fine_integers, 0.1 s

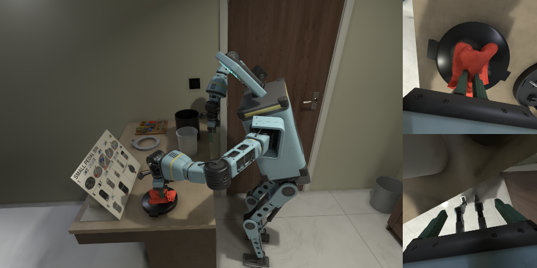R 356 -77 983, 0 0 -100, 0 -100 0, 110. L 498 465 948, 0 0 -100, 25 -97 0, 13. Base. Camera 61 1244 1773, 24 -84 -50, -97 -25 -5
35647,-7698,98275,-31404,12,-56,11000,49782,46463,94762,-31152,-3902,-83,1259,0,0,0

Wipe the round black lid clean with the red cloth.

35726,-7696,98230,-31402,19,-42,11000,51493,44649,94198,-31179,-3896,5,953,10,-7,-1
